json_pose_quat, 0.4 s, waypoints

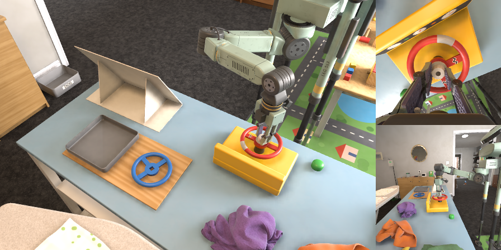R 631 150 128, 0 0 -100, -31 -95 0, 27. Base. Camera 1264 410 890, -48 -48 -74, -69 73 -2
{"arm": {"position": [0.631, 0.150, 0.128], "rotation": [0.001, 0.988, -0.155, 0.000], "gripper": 0.027}, "base": [0.000, 0.000, 0.000]}

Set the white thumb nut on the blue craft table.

{"arm": {"position": [0.631, 0.150, 0.130], "rotation": [0.001, 0.949, 0.315, -0.001], "gripper": 0.019}}
